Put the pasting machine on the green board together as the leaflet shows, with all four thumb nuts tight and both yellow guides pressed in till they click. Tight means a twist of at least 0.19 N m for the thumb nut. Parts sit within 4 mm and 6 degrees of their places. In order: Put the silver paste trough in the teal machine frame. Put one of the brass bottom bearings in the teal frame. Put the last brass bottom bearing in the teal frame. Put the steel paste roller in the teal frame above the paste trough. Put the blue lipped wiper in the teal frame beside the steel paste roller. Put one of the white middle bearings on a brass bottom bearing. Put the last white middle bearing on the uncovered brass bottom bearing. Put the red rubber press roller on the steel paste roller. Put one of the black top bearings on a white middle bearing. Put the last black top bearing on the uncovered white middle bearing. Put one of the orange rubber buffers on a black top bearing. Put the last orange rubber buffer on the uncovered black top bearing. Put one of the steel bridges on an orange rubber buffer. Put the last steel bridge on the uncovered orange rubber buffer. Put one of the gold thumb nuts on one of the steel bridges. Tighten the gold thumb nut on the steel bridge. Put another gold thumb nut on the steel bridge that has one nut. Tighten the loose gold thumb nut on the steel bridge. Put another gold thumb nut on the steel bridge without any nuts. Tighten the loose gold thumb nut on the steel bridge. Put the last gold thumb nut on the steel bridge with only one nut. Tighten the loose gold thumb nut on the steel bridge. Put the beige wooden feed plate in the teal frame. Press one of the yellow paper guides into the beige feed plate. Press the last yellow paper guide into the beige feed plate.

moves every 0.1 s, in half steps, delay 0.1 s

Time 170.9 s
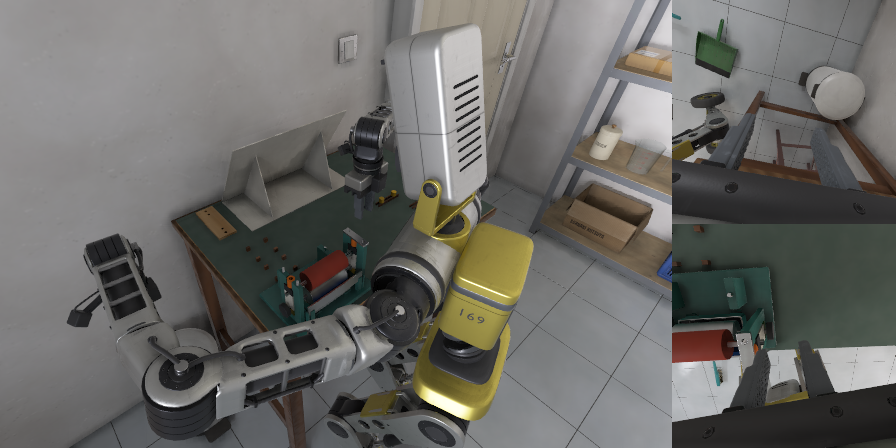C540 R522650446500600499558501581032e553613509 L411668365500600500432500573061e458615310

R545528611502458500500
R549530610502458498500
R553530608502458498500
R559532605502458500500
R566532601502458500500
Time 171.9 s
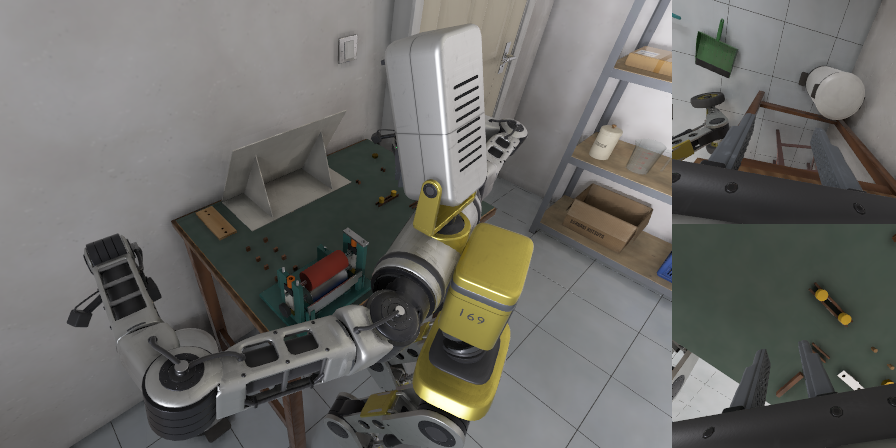C540 R552665499500600499488501599032e625625498 L411668365500600500432500573061e458615310

R592532578502458498500e554502441
R593536574502460500500
R591542572502462500500
R585552569502464500500
R574560560502466500500
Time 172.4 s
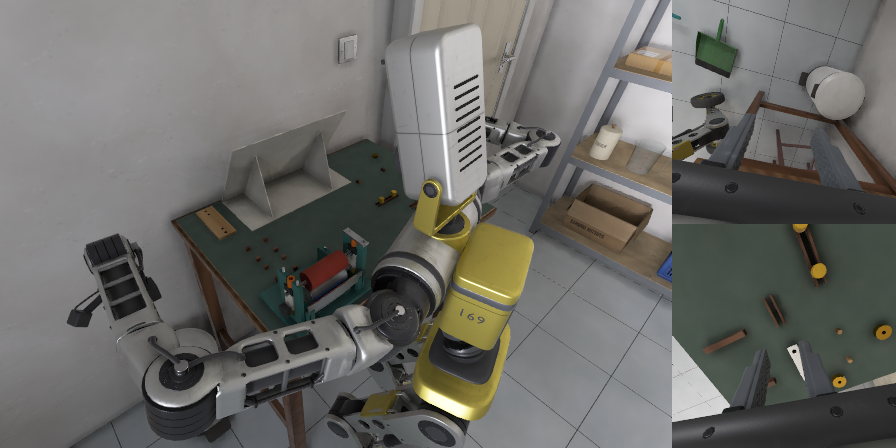C540 R578675522500600499449501586032e639624483 L411668365500600500432499573061e458615310

R552560542502478498500e505506492
R528552521502488498500
R509530509
R504510502
hold
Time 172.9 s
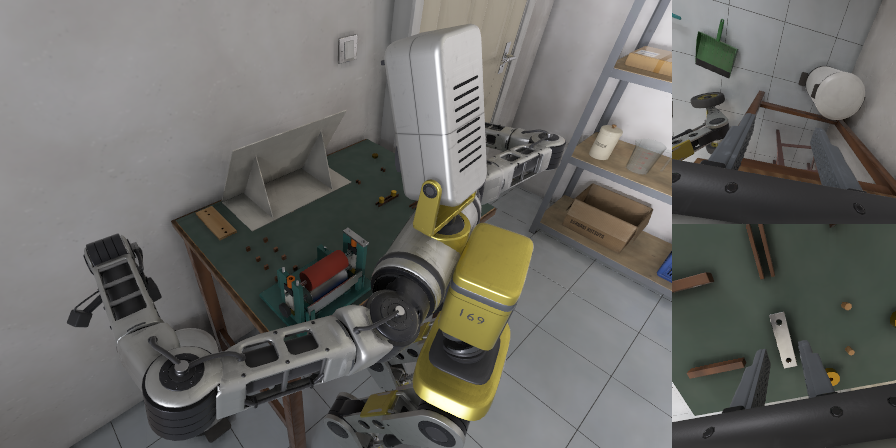C540 R590688531500600500434500575032e641625480 L411668365500600500432500573061e458615310

hold
R500518500
R500536500
R500540500
R500530500
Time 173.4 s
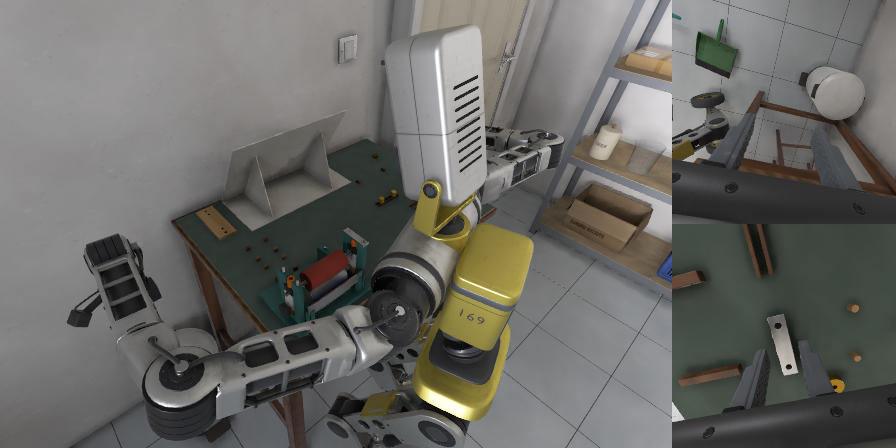C540 R590693531500600500434500575032e641625481 L411668365500600500432500573061e458615310

R500516500500498500500
hold
hold
hold
R500500500500500500468
hold
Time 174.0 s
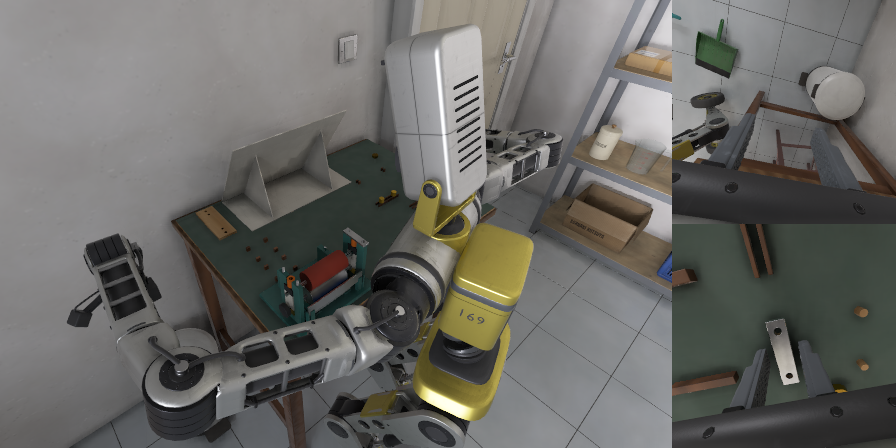C540 R590696531500600500433500575032e640625482 L411668365500600500432500573061e458615310

hold
hold
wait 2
R484488494500504500500
R465474488500508500500
R442472482500512500500
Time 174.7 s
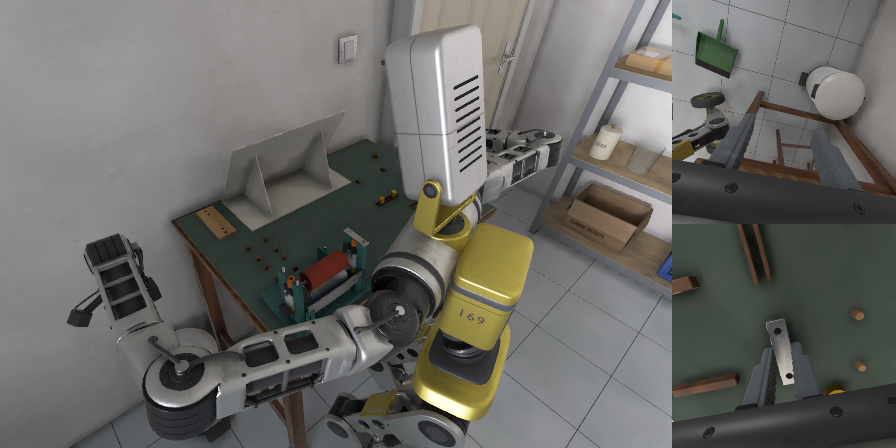C540 R589695531500600500434500575017e640625482 L411668365500600500432500573061e458615310

R424478476500518500500e476510534
R409480470500522500500
R397478467500522500500
R391476463498524500500
R389476462498526502500
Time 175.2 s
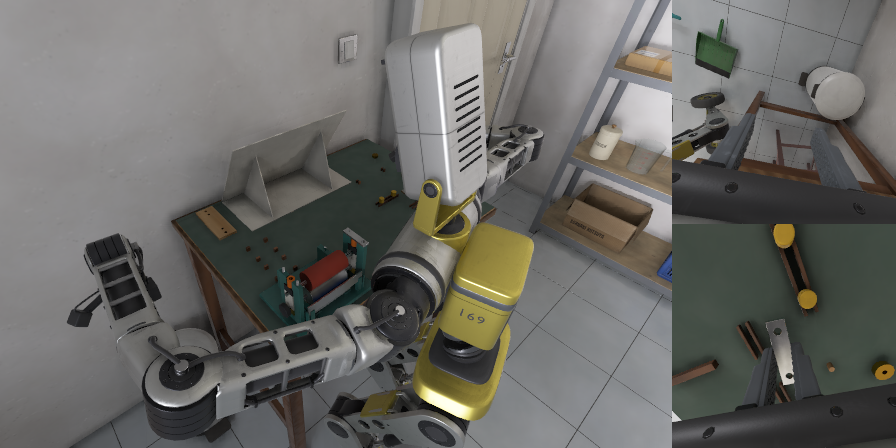C540 R565688523501600500449500586017e632626492 L411668365500600500432500573061e458614310

R389476462500526502500
R389476462500526500500
R390476460500526500500
R392476459500526500500
R394476453500526502500
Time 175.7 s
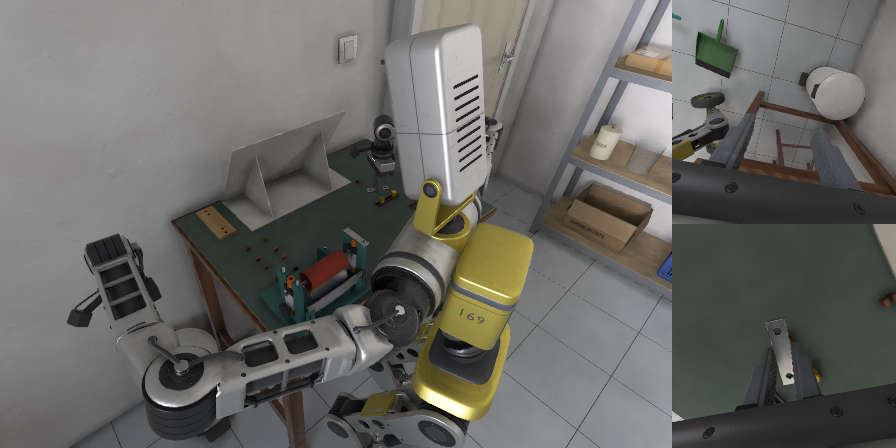C540 R535681512500600500472500596017e610628508 L411668365500600500432500573061e458615310

R397476445500528502500e394494529 Le500500500
R402474438500528500500e393490521
R407472432500528500500e390486511
R414474423500530502500
R422472416500530502500
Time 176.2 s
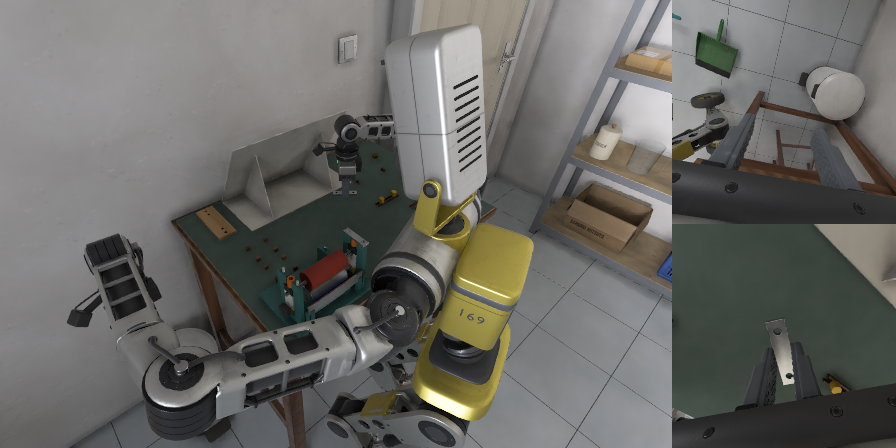C540 R508674495500600500497500600017e580626515 L411668365500600500432500573061e458615310

R431472408500530500500
R436472403500530500500
R444474398500530500500
R455474395500528502500e413478467
R463474392500528502500e416474459
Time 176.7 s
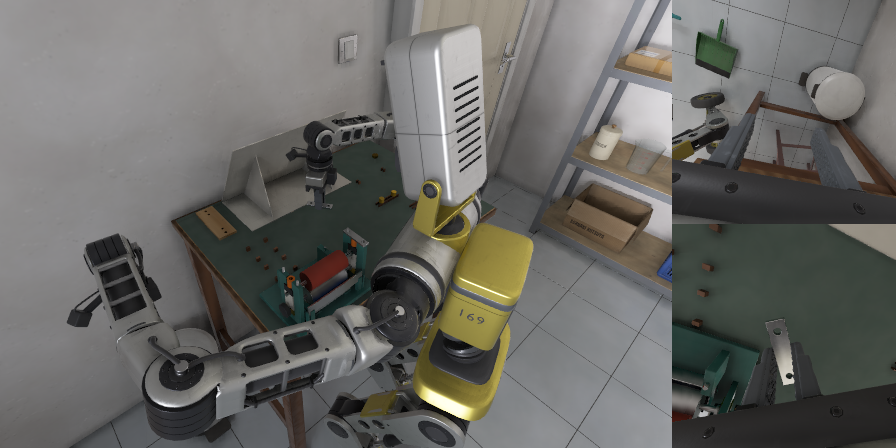C540 R491667469501600500525499597017e552623510 L411668365500600500432500573061e458615310

R469474388498528500500e418476453
R476476385498526500500e423474448
R482476384500526502500
R486476386500526502500
R486478386498526500500
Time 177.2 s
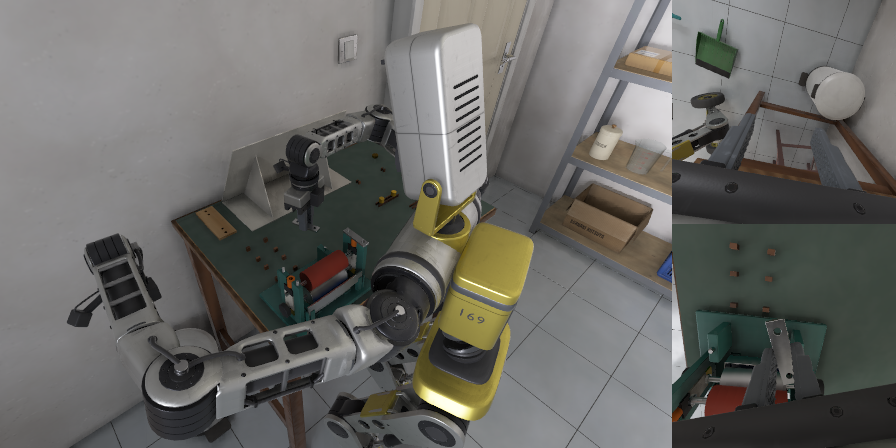C540 R484660438500600501548500588017e530615496 L411668365500600500432500573061e458615310

R484478386498526500500
R486478386500524500500
R488480400500522502500
R491484417500518502500
R491486429498516500500
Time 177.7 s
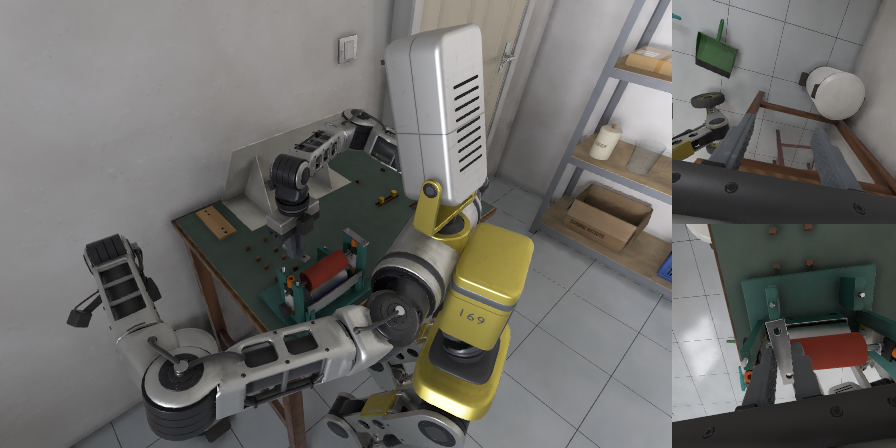C540 R481655411500600501565499576017e514609475 L411668365500600500432500573061e458615310

R492490437498514500500e482484444
R493502451500510502500
R495510467500506502500
R498510484
hold
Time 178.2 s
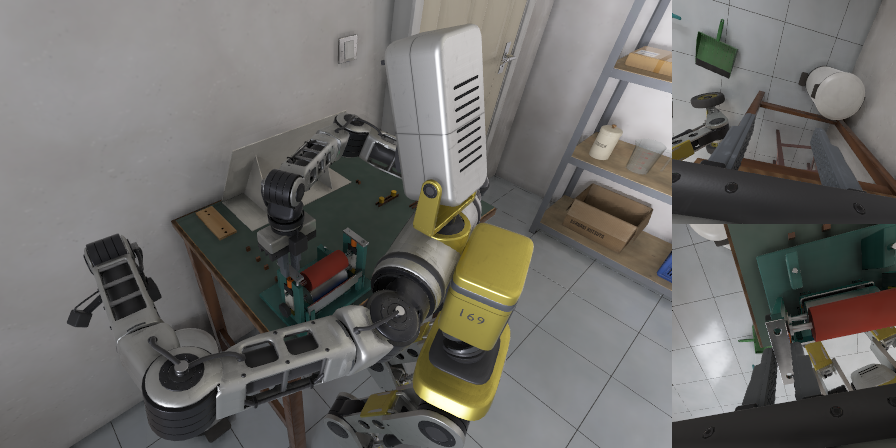C540 R479655396500600500573500568017e510607461 L411668365500600500432500573061e458615310

hold
hold
R500506500500500498500
R500512500
R500514500
R500510500
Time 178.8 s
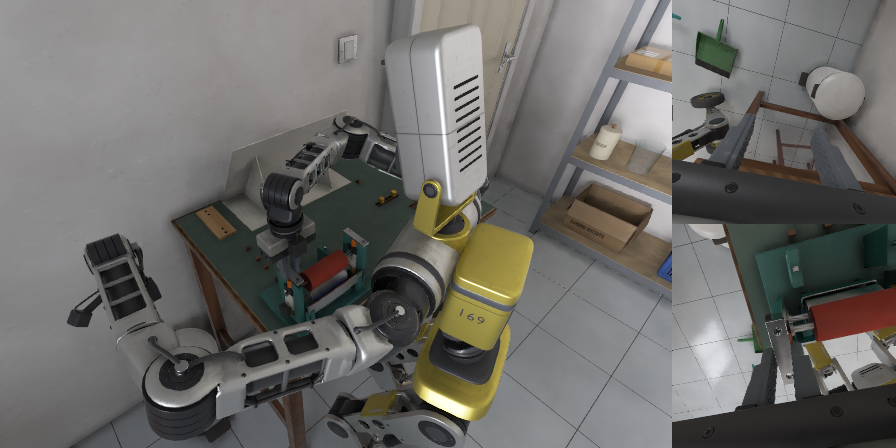C540 R479656395501600500573500568017e509608461 L411668365500600500432500573061e458615310

R500506500
hold
hold
R500504500
R500508500
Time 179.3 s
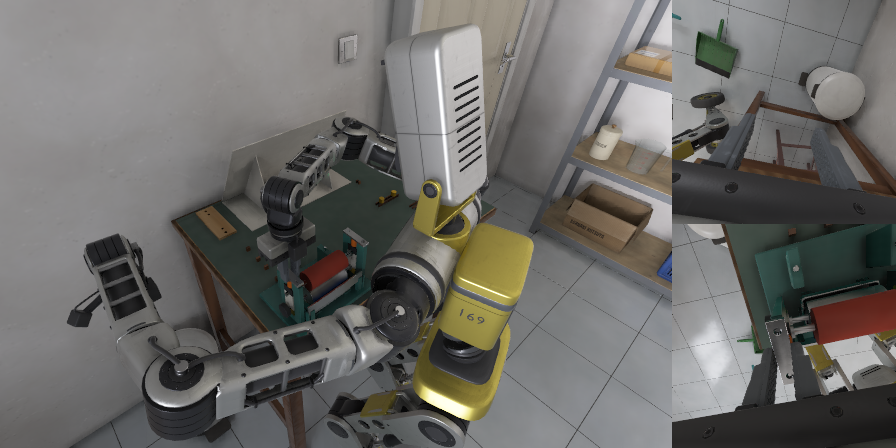C540 R479658395500600500573500568017e509609461 L411668365500600500432500573061e458615310

R500510500
R500510500
hold
hold
R500502500500500500515
R500502500500500500509
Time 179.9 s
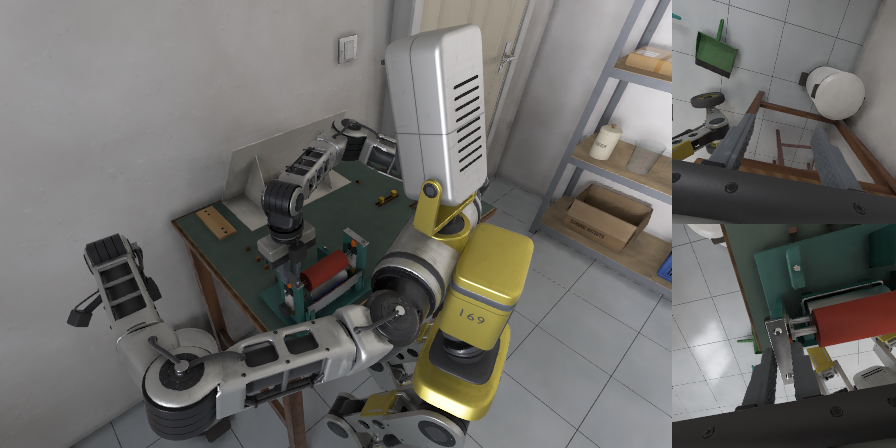C540 R479660395500600500573500568017e509610461 L411668365500600500432500573061e458615310

hold
hold
hold
hold
R503478510
R509456525
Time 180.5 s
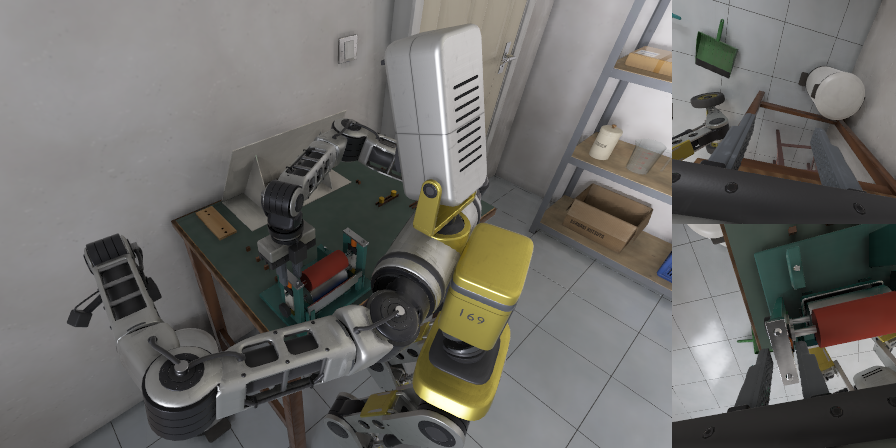C540 R479660396500600500573500568026e509610461 L411668365500600500432500573061e458615310

R522456557500498500500
R533472588500496500512
R541496605500494500500
R545518609500492498500e558516601
R545530609500490498500e566524597
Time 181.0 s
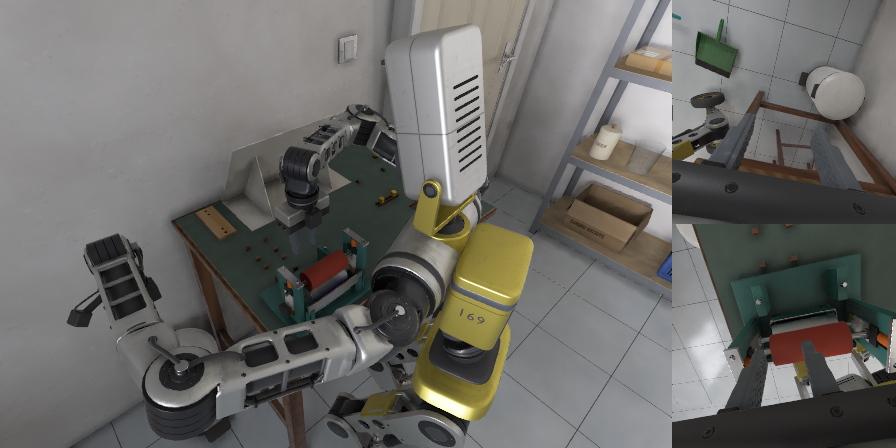C540 R486652413500600500571500570038e517608478 L411668365500600500432500573061e458615310

R545536609500490498500e573530590
R545538607500490498500
R545536607500492498500
R545536607502492500500
R543536607502490500500
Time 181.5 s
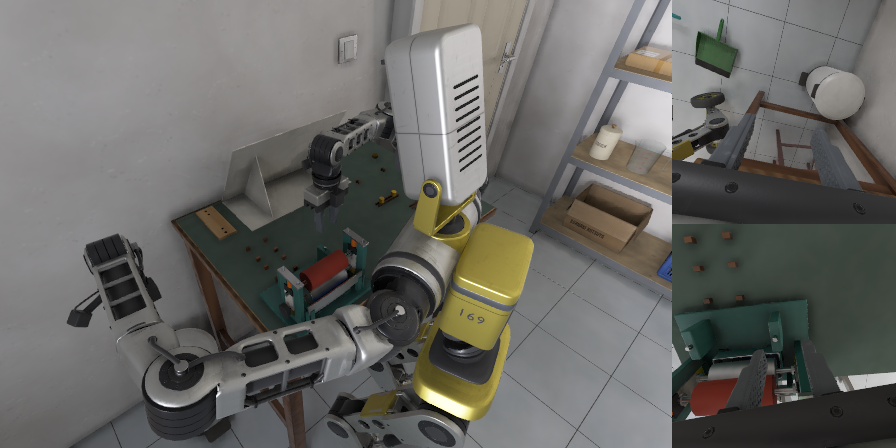C540 R498661442500600499565500576038e538616502 L411668365500600500432499573061e458615310

R543536607500490498500
R545536607500492498500
R545534607502490500500
R547534605502486500500e613514516
R549532606500482500500
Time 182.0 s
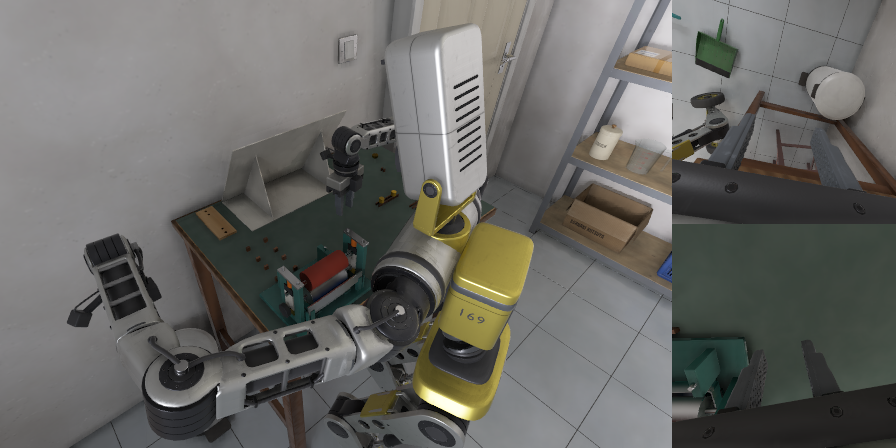C540 R511672474500600500557500582038e567625514 L411668365500600500432500573061e458615310

R552528604500474500500
R558526603502466498500
R560522603502460500500
R564520601502452500500
R568516600502444500500
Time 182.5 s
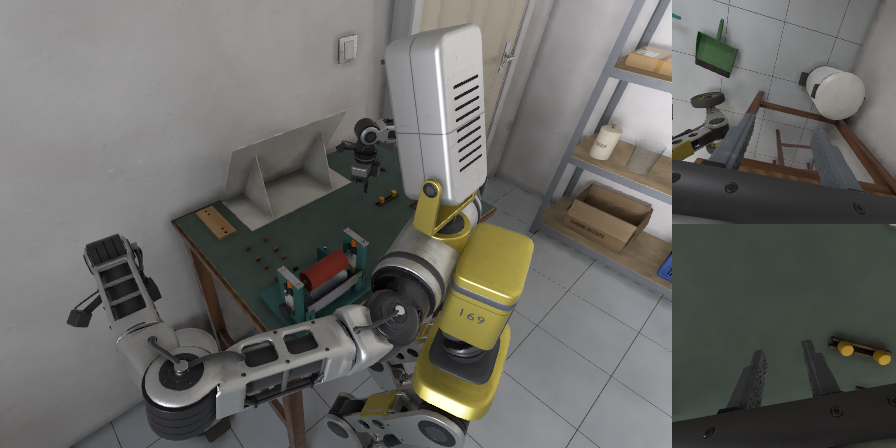C540 R524679500500600500535500594038e595628513 L411668365500600500432500573061e458615310

R568516598500440500500
R568516596500440500500
R570516596502440498500
R570514598502438498500
R570514598500438500500
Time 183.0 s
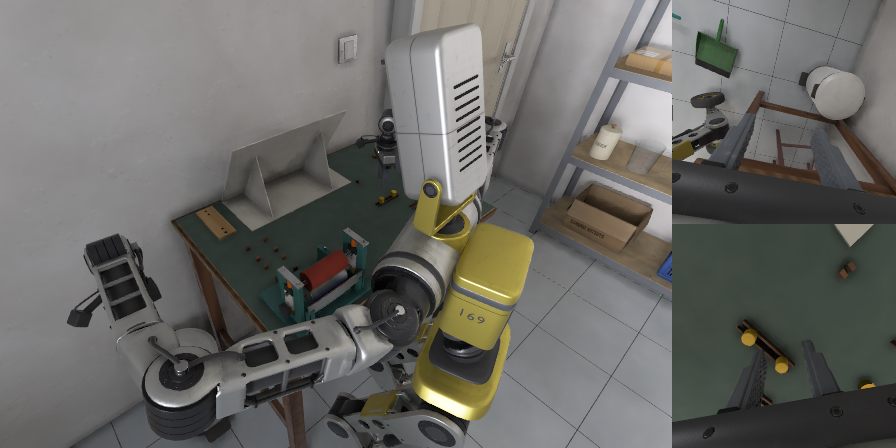C540 R545683529500600500476500597038e612628507 L411668365500600500432499573061e458615310

R568514598500440500500
R566516595502440500500
R565514589502442500500
R551512572502454500500
R533508550502468500500
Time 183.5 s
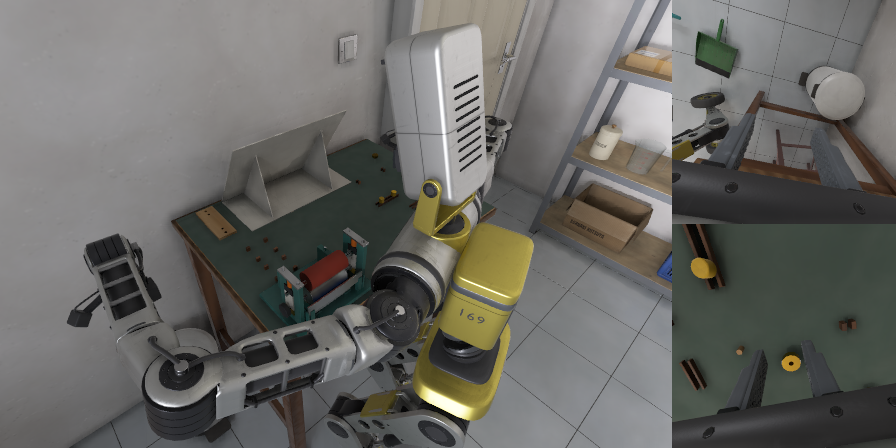C540 R563687555500600500430500571038e615627505 L411668365500600500432499573061e458615310

R515504526502482500500
hold
hold
hold
R502512496498500498500
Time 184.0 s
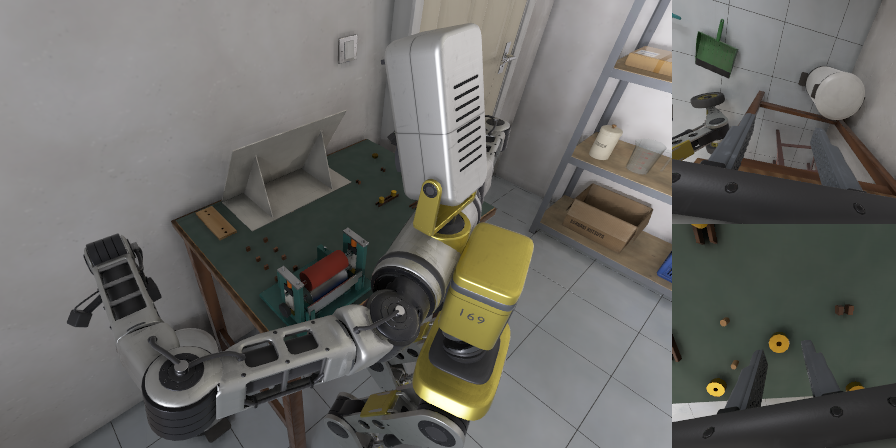C540 R566688559500600501422499563038e614627505 L411668365500600500432500573061e458615310

R507526495
R505532494
R502530496
R500526500
R500522502
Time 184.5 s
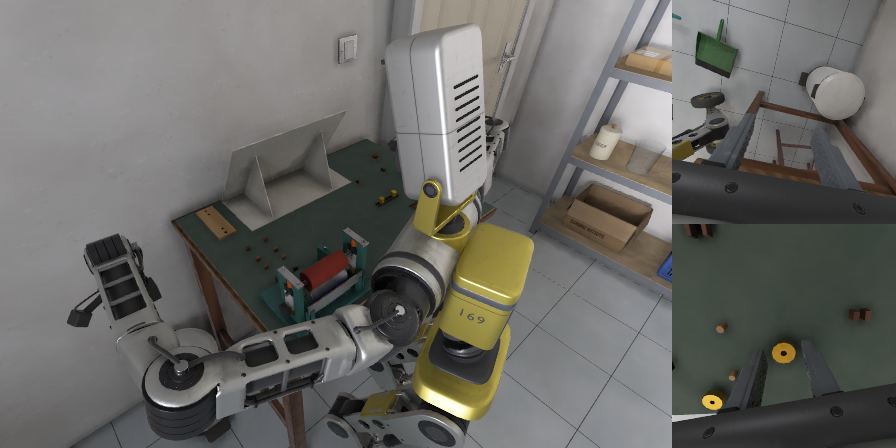C540 R567695558501600500422501563038e614628506 L411668365500600500432500573061e458615310

R500514500
hold
hold
hold
R502500500500500500462
hold
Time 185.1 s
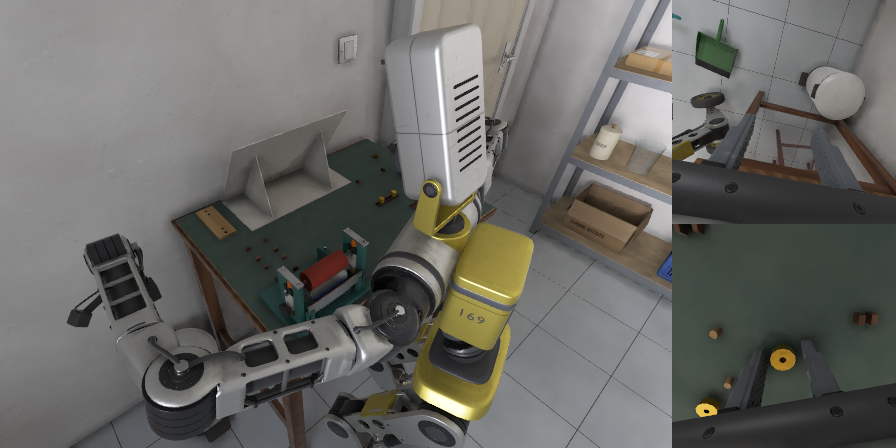C540 R567697558501600500422501563038e614628506 L411668365500600500432500573061e458615310

R500500500
hold
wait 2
R489486487500492500500
R477472471500484500500
R463470452500472500500
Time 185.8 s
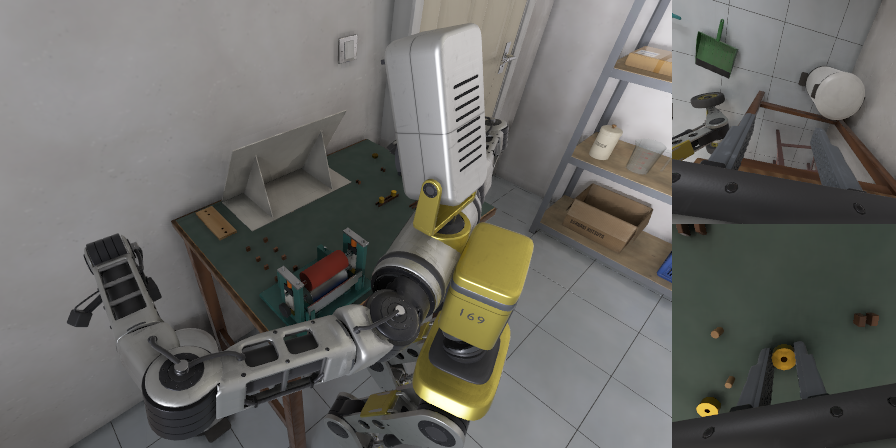C540 R566696557501600500421501561023e614628506 L411668365500600500432500573061e458615310

R451476435500462500500
R440476419500452500500
R433472411498448500500
R427472406498446500500
R425474406498444500500
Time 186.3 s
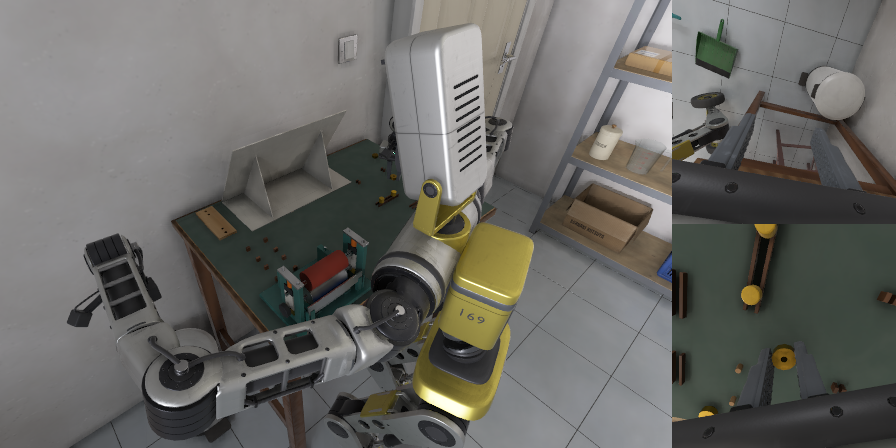C540 R552689539501600501404501528023e615627505 L411668365500600500432500573061e458614310

R428474404498444500500
R428472404498444502500
R430472404500444502500
R432474402500444500500
R434474401498444500500e425502526
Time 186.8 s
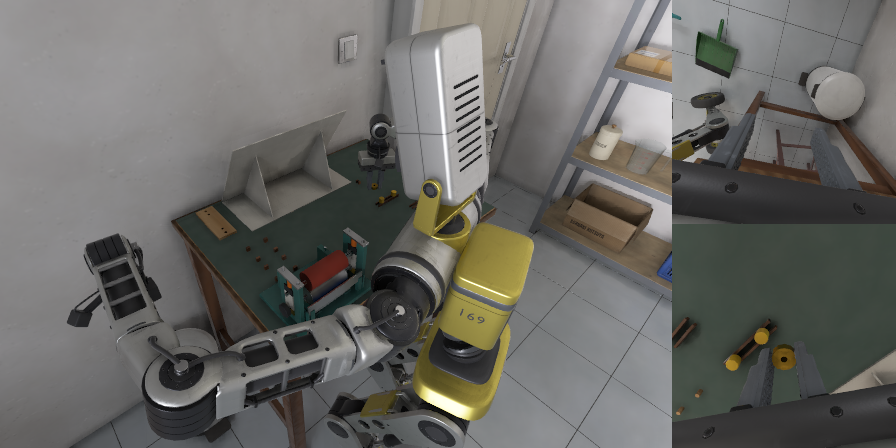C540 R533681513500600501403500476023e605629510 L411668365500600500432500573061e458614310

R434474401498444500500e415494523
R438472399500444500500e408494519
R442472395498444500500e400498512
R445472394498444500500
R447474394498444500500
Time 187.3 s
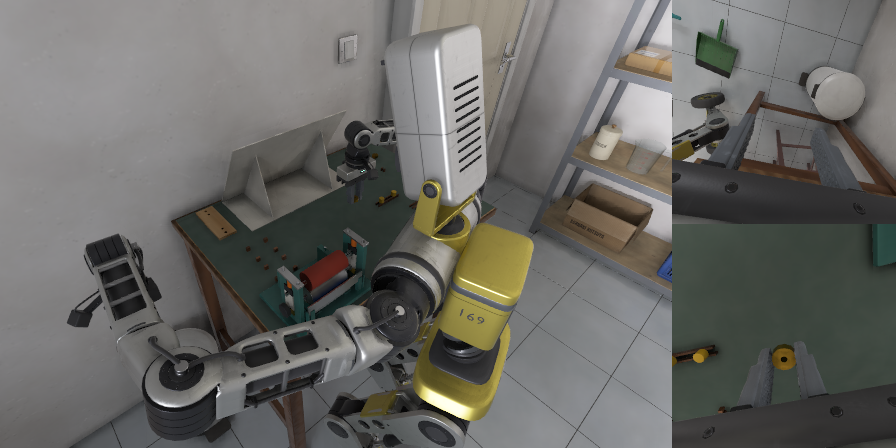C540 R518675488500600501425501434023e581629515 L411668365500600500432500573061e458615310

R449474392500444500500
R451472390500442500500
R455472391498442502500
R457472389498444502500
R461474387498444500500e396464441
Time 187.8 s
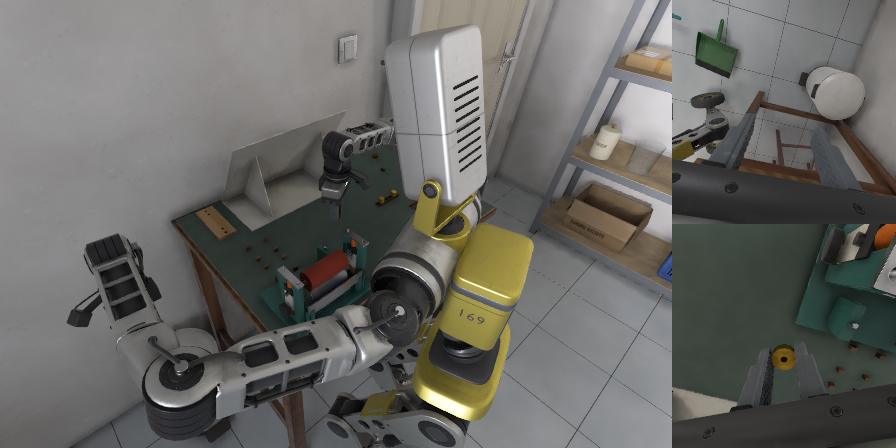C540 R503667456500600501475501403023e549626509 L411668365500600500432500573061e458615310

R463474388500444500500e406446434
R466472386500444502500e411458424
R468472386498444502500e416474415
R466474386498444500500e423480408
R465474388498446500500
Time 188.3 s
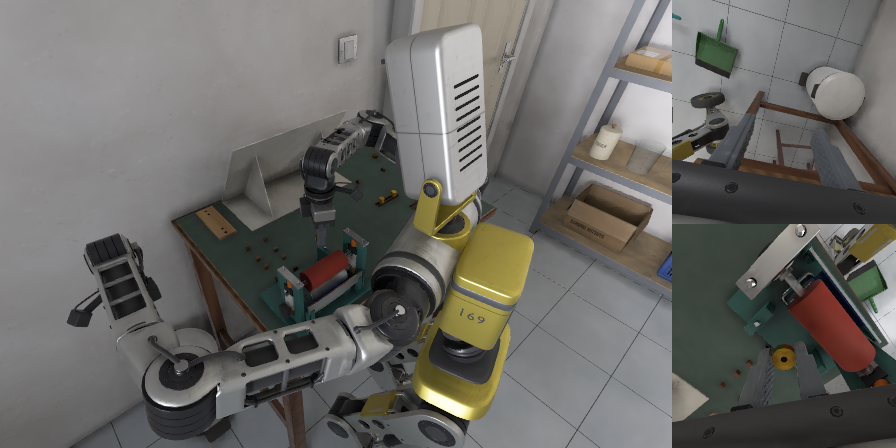C540 R493659425500600501528501404023e523617489 L411668365500600500432500573061e458614310

R471476396500450502500
R475480411500456502500
R478484425498462500500
R479488435498468500500
R483500452500476502500
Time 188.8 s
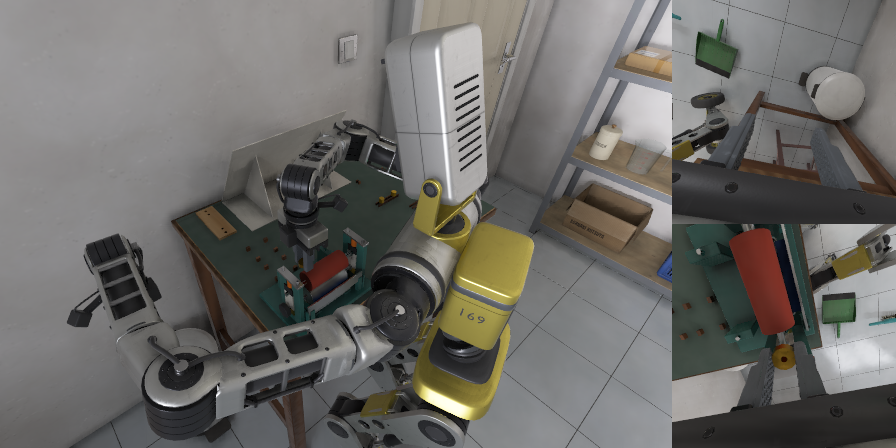C540 R486653399500600501567500426022e509613465 L411668365500600500432500573061e458614310

R489510467500484502500
R496510483
hold
hold
hold
